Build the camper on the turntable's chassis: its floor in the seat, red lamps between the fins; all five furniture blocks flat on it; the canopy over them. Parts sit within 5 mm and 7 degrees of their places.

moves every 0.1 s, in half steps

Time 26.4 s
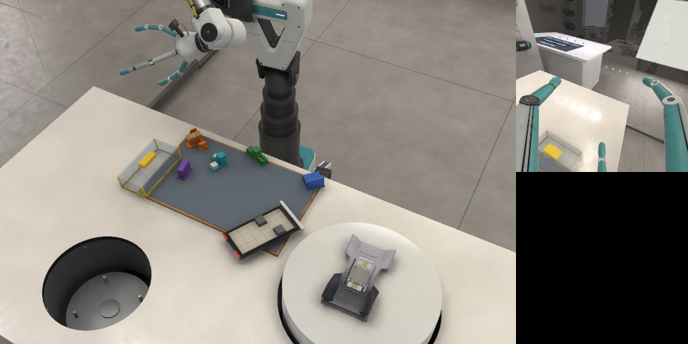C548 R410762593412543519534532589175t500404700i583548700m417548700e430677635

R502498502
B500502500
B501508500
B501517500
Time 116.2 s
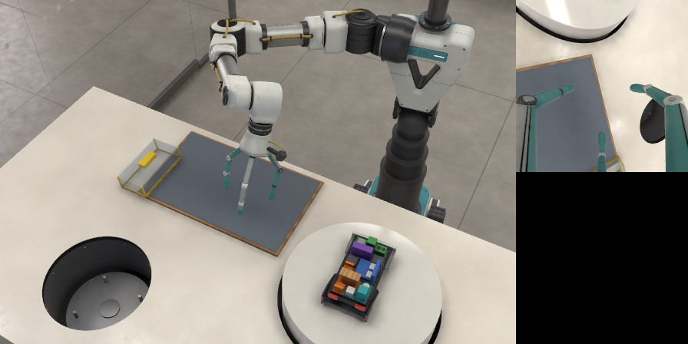C548 R483807503480594472407473475126t500430700i560535700m440534700e473754607

R391512569503514504500
R389512568503514504500
R389510568503514504500
R389510568503514504500
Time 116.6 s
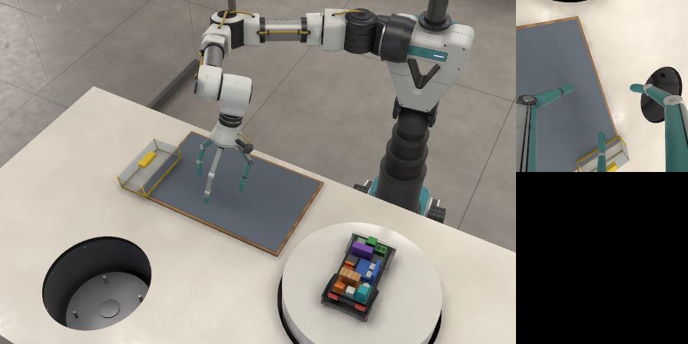C548 R460810517476594476406471484126t500430700i560535700m440534700e472756621

R389512570502514502500
R389512570502514498500
R389510570501512492500
R387510568498512488500
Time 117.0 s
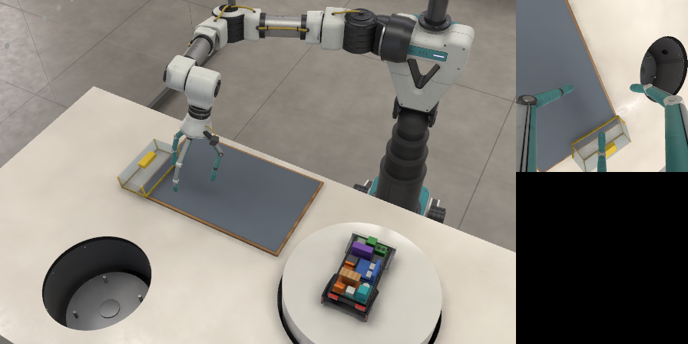C548 R441812528476595479404474490126t500430700i560534700m440534700e473757631

R385512570498512484500
R385514570498512484500
R387518570495510483500
R391524567493510483500
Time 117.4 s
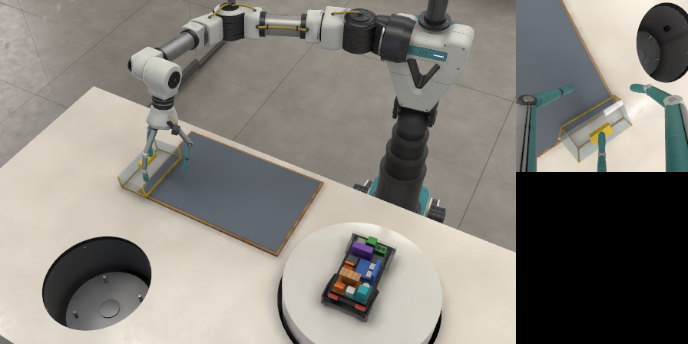C548 R418816542487597478401486498126t500430700i560534700m440534700e473758635

R398526562493510483500
R411526554492508485500
R437520540492506489500
R460512528495504493500e496498476
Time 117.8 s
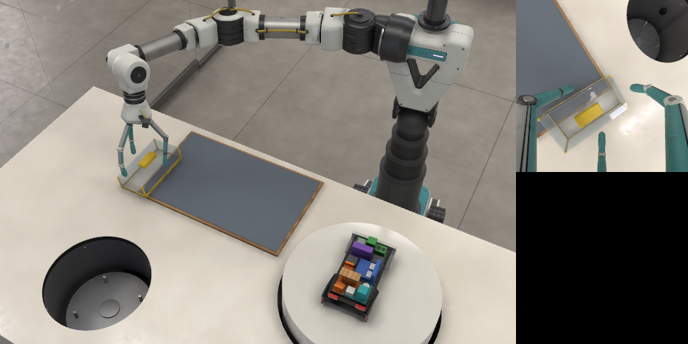C548 R403821551495596474400496503126t500430700i560535700m440534700e473760632

R482502515e499500482
Re498500484
hold
hold
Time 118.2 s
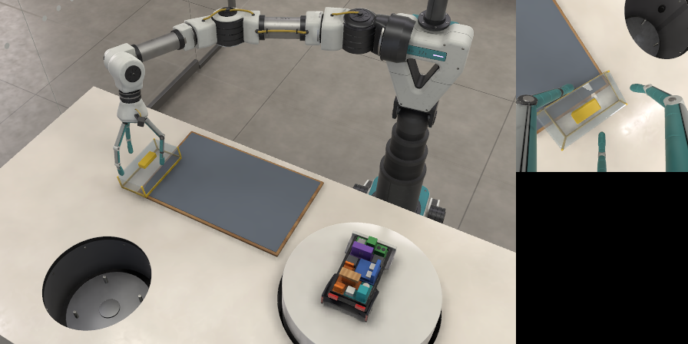C548 R402821552496596474400497504126t500430700i560535700m440534700e473759630

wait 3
R504496499
hold
hold
R504502499
R506508497
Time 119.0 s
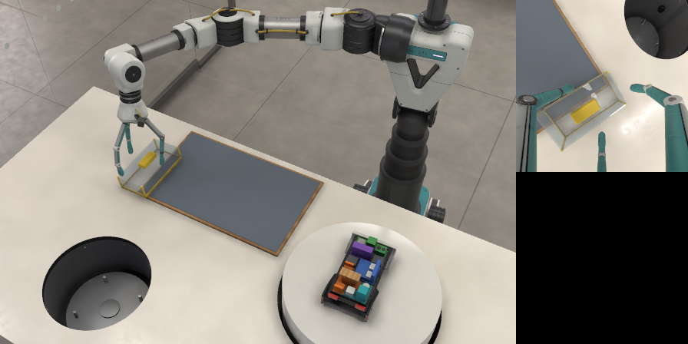C548 R402821552496596474400497504126t500430700i560535700m440534700e473759630

R506520497
R508530497
R508540497
R508544497498502500500
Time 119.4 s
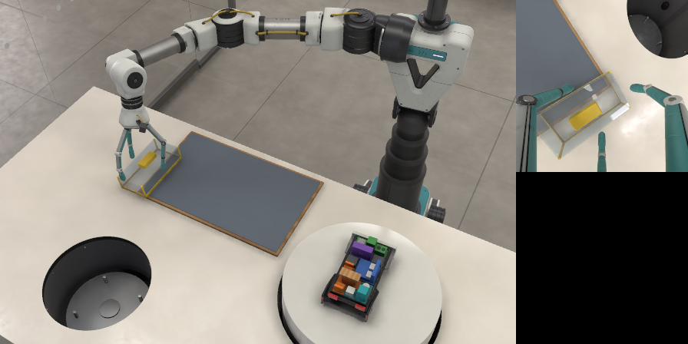C548 R402827551496596474400497504126t500430700i560535700m440534700e473761630

R508540499
R508532501t500501500i498499500m502499500
R506520501t500504500i497498500m503498500
R506512499
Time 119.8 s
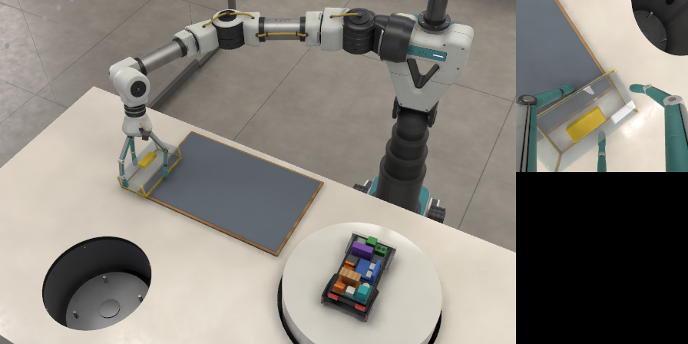C548 R403834550496596473400497505122t500432700i558534700m442533700e473763631

Rt500502500i497498500m503498500
Rt500503500i494497500m506497500
Rt500501500i498499500m502499500
Ri502501500m499501500
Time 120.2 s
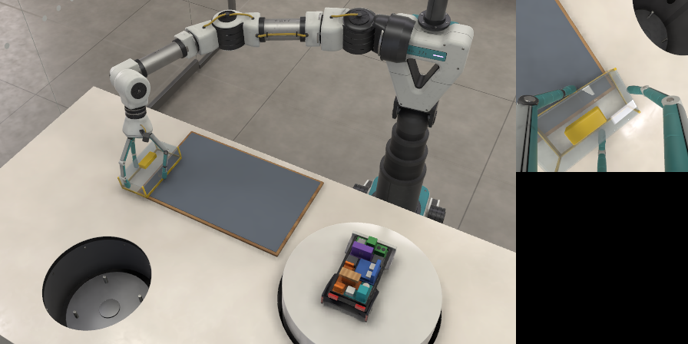C548 R403835550496596473400497505113t500436700i554531700m446531700e473763631

Rm497502500
hold
R504496501500498500500
R506496501500496500500t500502500i498499500m502499500
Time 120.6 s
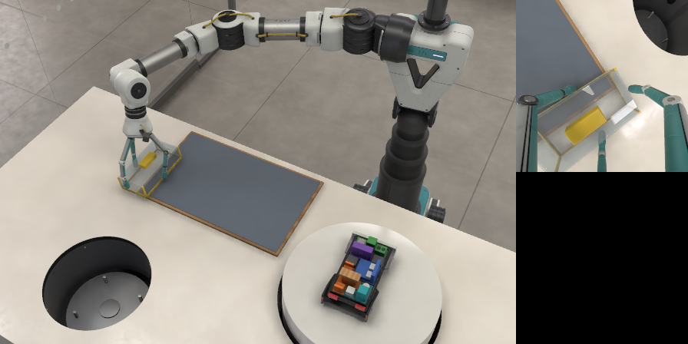C548 R403835550496596473400497504117t500435700i557532700m443533700e473763631

R506496499500496500500t500507500i493496500m507496500
Rt500511500i490494500m510494500
Rt500499500i490494500m499500500
Rt500502500i496498500m505496500
Rt500506500i494496500m510494500
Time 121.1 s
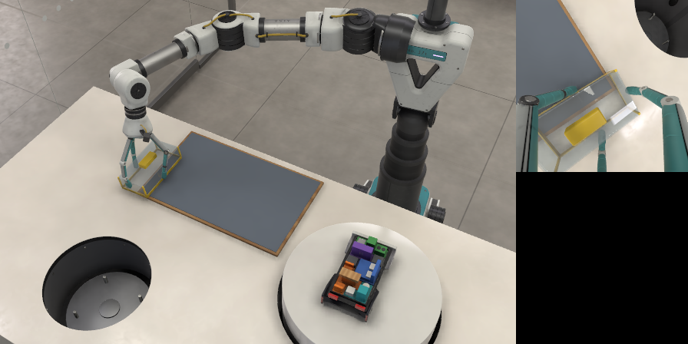C548 R403835550496596473400497503109t500439700i551529700m446531699e473763631

R505496503i495497500
hold
Ri494497500
R504490501m508494500
R504482501m508493500
R504466501
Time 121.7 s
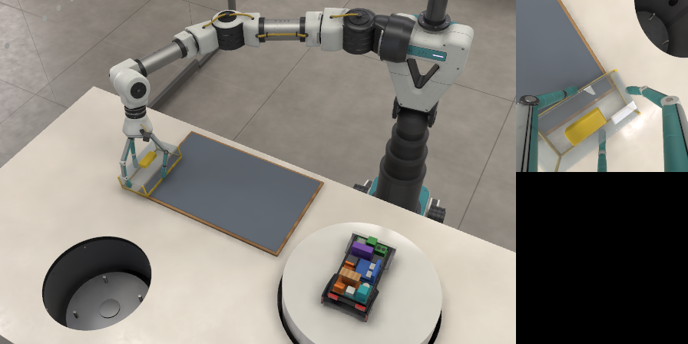C548 R403834550496596473400497503109t500439700i551529700m446531699e473763631

R504452501
R504444501
R504446501
R504456501
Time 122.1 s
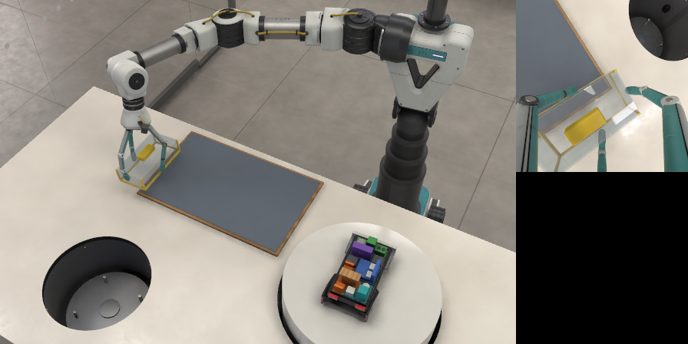C548 R403826550496596473400497503109t500439700i551529700m446531699e473761631

R504468499
hold
hold
hold
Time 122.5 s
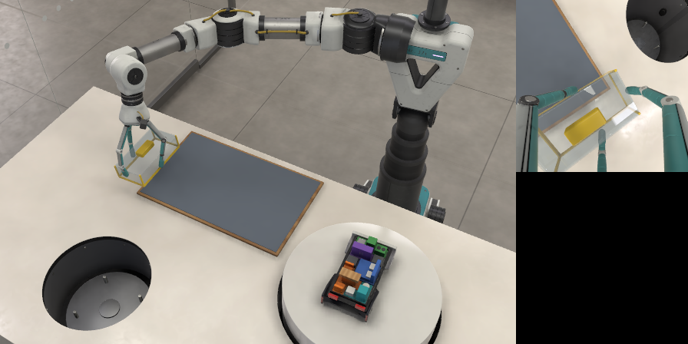C548 R403822550496596473400497503109t500439700i551529700m446531699e473760630

R514492496502500502500
R526488486503500506500
R548482470504500512500
R568478455504500516500
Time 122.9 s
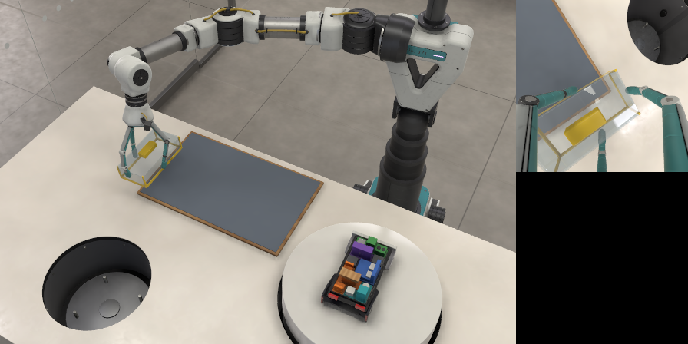C548 R406821548493596474400494503109t500439700i551529700m446531699e473760632

R589472438505502517500
R602470427505502519500
R609468422505502519500e498490486
R611466422505500517500e495486470
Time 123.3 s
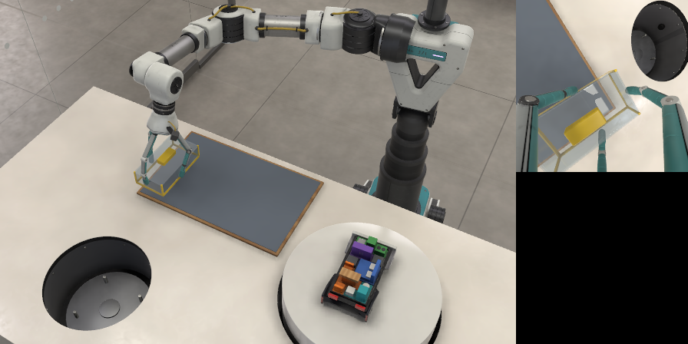C548 R422817536481596477402481503109t500439700i551529700m446531699e473759633

R612466424502500514500i495498500m508493500
R610466424500500510500
R608468425497498505500
R608470425
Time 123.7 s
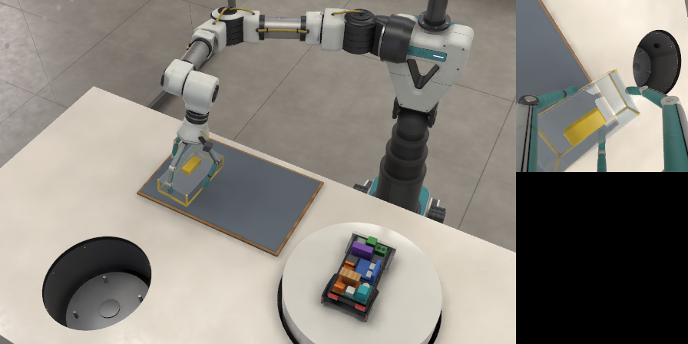C548 R441811522474594477404474503109t500439700i551529700m446531699e472756626

R606474425496498499500
R608476425495498497500
R606478425495496495500
R608478425495496493500
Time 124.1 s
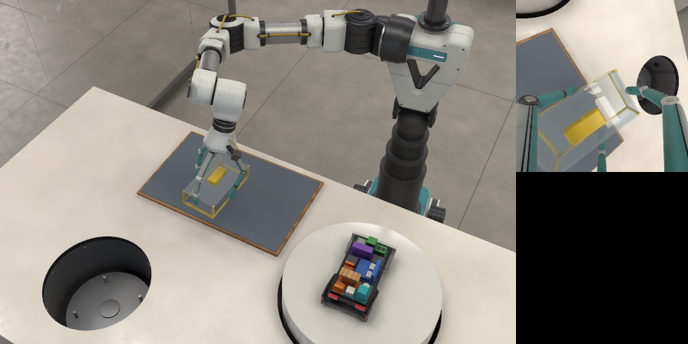C548 R460807508475594474403475503109t500439700i551529700m446531699e472755613

R606480425495496493500e507490430
R607480423495496493500
R605478423495496493500
R605478423495498493500
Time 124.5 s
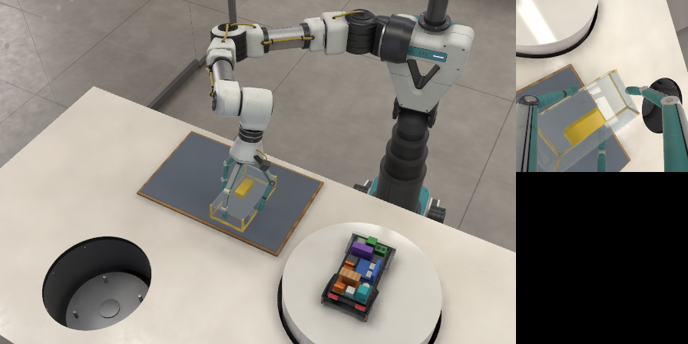C548 R480804493480594471402480501109t500439700i551529700m446531699e474753599

R606478425495498493500
R608478425495496493500
R608478425497496494500
R605480423499496494500
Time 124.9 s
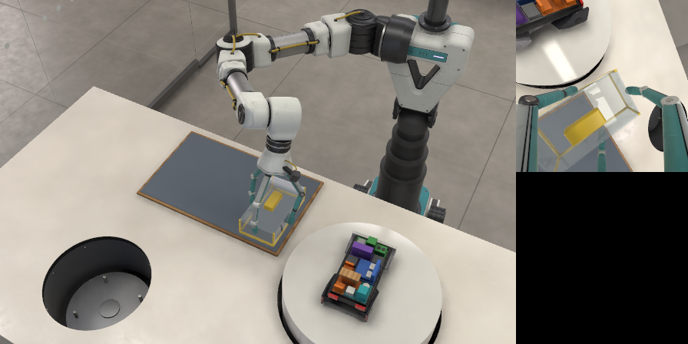C548 R499801479485594469401484500109t500439700i551529700m446531699e479752583

R607480423499498494500
R607480423499498494500
R608478425499498494500e557484410
R607478423501498496500e567476409
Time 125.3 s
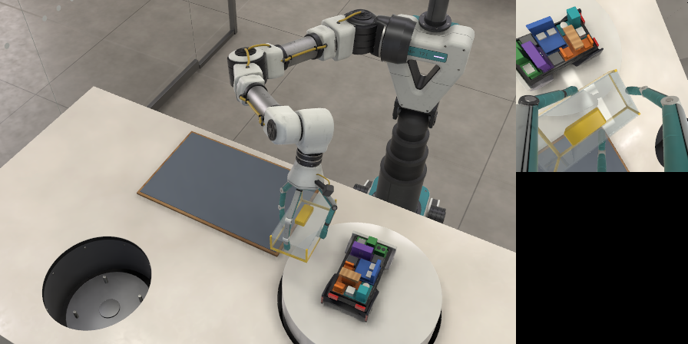C548 R515798467488594469401487499109t500439700i551529700m446531699e489749566

R607478423504498499500e578476405
R607480423506498501500
R604482425507498503500
R598484430509500503500
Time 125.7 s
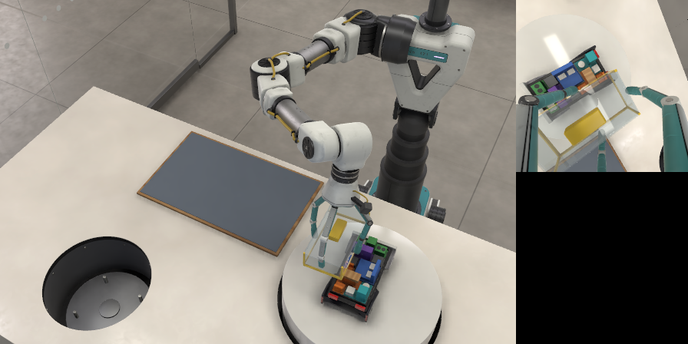C548 R537795451489596472401488497109t500439700i551529700m446531699e505745548

R582494443
R564508456504500501500
R536526474
R519538489
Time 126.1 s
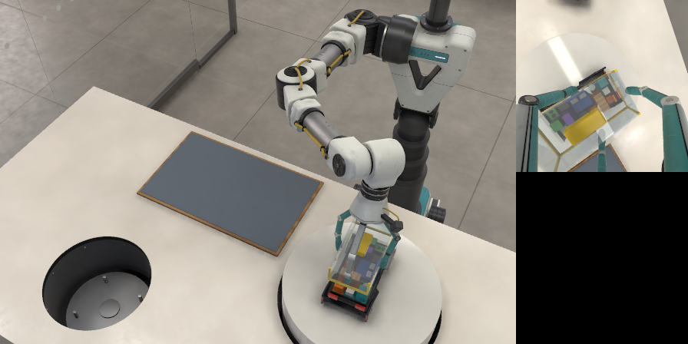C548 R549796442488596476401487497109t500439700i551529700m446531699e519743538

R506542497
R502538502
R502528502
R504518501
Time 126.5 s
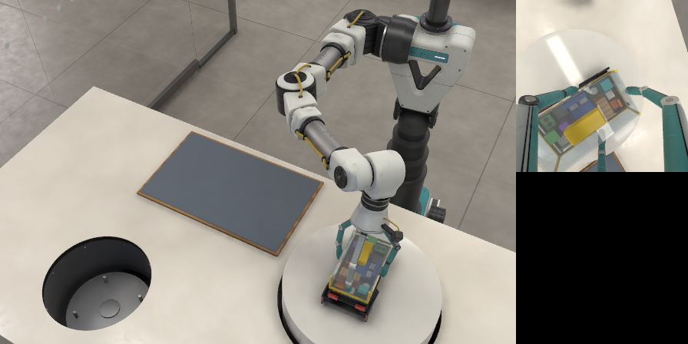C548 R549804441488596476401487497109t500439700i551529700m446531699e518747538

hold
hold
hold
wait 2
R503498504
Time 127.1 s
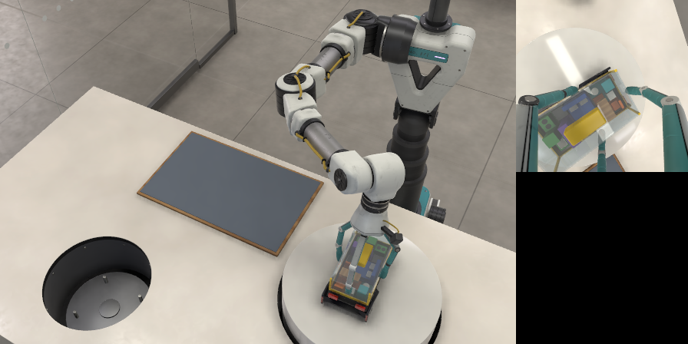C548 R550805441488596476401487497109t500439700i551529700m446531699e518748538

hold
hold
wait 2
R502500502i496497500m508493500
R502502502502500500500
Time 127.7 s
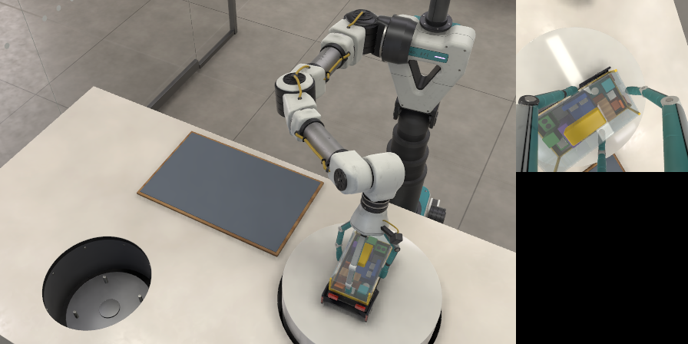C548 R550805441489596476401487497109t500439700i551529700m446531699e518748538

R502506502
R502508502
R502508502
R502508502
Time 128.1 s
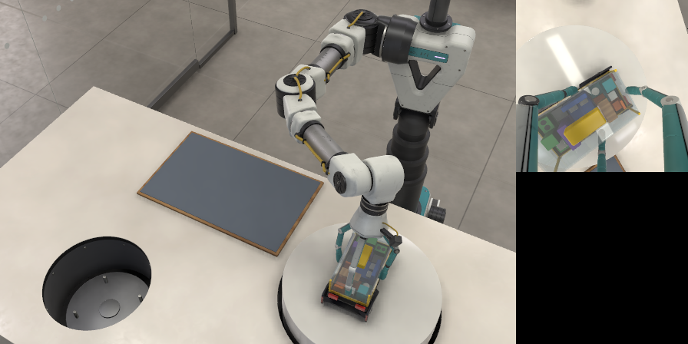C548 R549807441489597477401488496109t500439700i551529700m446531699e518749538

R502508502
R502508502
hold
hold
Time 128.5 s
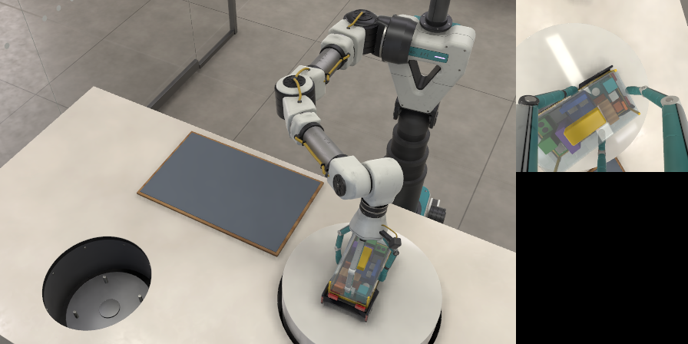C548 R549809441489597477401488496109t500439700i551529700m446531699e518750538

hold
Rt500504500i497499500m506494500
R502498502t500501500i499500500m502498500
Rt500499500i501500500m499500500
Rt500499500i501501500m499501500
Rt500498500i502501500m499501500
Rt500498500i503501500m498501500
Rt500496500i504502500m496502500
Rt500498500i504503500m498501500
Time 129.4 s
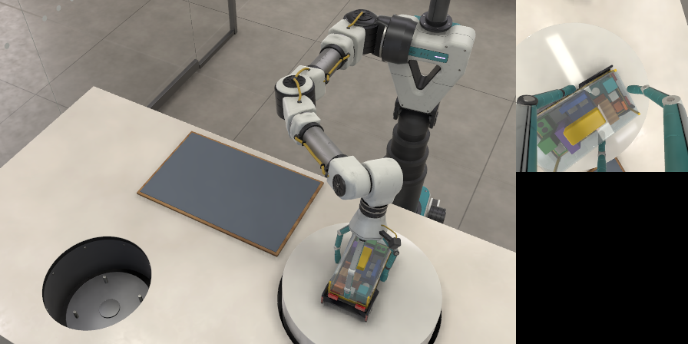C548 R549809441489597477401488496117t500435700i555531700m443533699e518750538

Rt500499500
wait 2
R504492501
R504484501
R504468501
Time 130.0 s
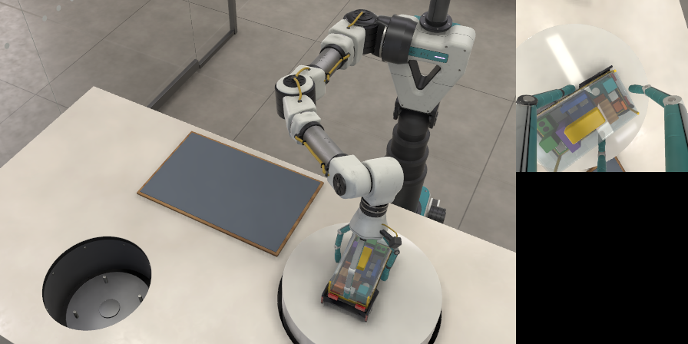C548 R549808441489597477401488496120t500434700i557533700m442533699e518749538

R503454504
R504440510498500500500
R505432517
R505426534496498499500
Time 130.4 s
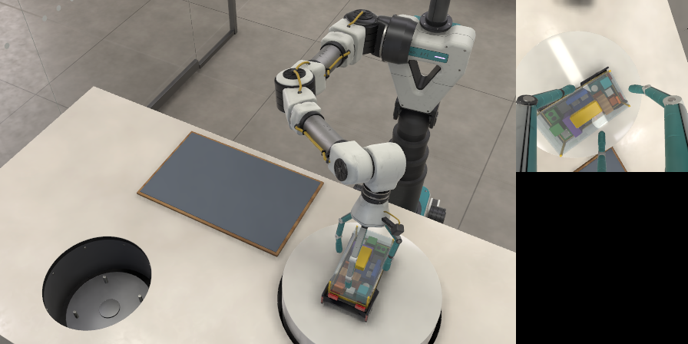C548 R550797443489596476401488496120t500434700i557533700m442533699e518745539

R506426550493498495500
R507430570489498494500
R509434582489500492500
R509442582489498492500
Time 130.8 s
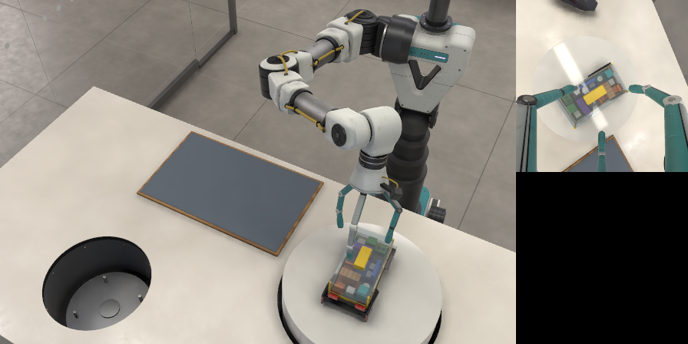C548 R551785455493595469400491496120t500434700i557533700m442533699e508741546

R509450571491498493500
R508462551495498495500
R507474533497500496500
R507486517
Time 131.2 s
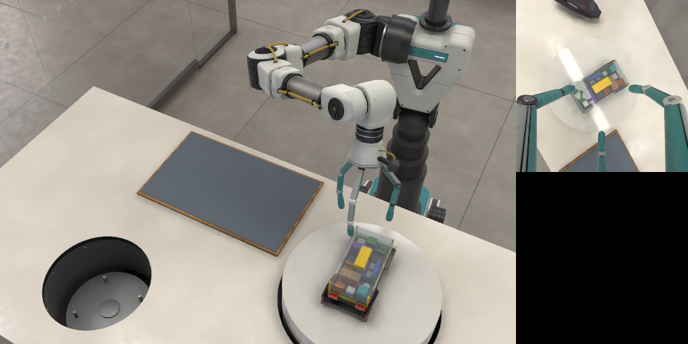C548 R552779464496593465400494496120t500434700i557533700m442533699e501739553

hold
hold
hold
hold
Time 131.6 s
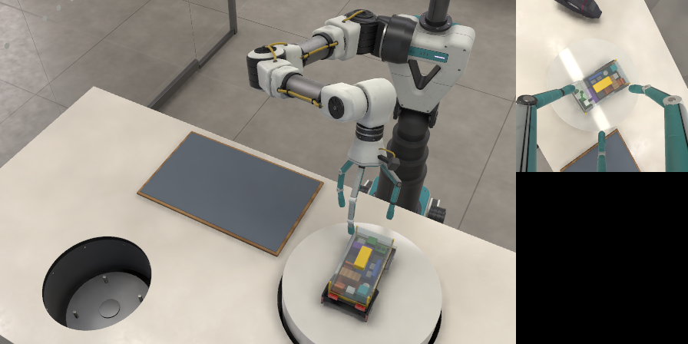C548 R552778464496594465400495496120t500434700i557533700m442533699e501739554

hold
hold
hold
hold
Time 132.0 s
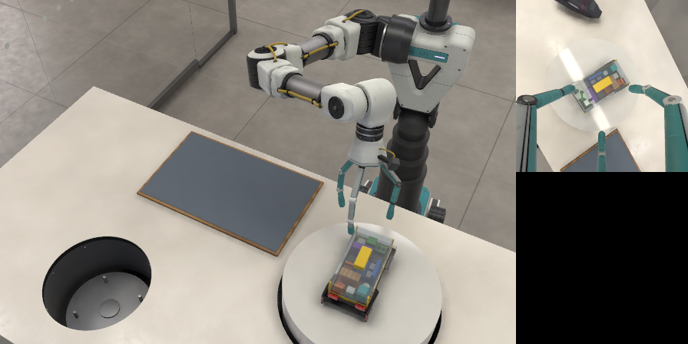C548 R552778464496594465400495496120t500434700i557533700m442533699e501739554

hold
hold
hold
R502498502
done
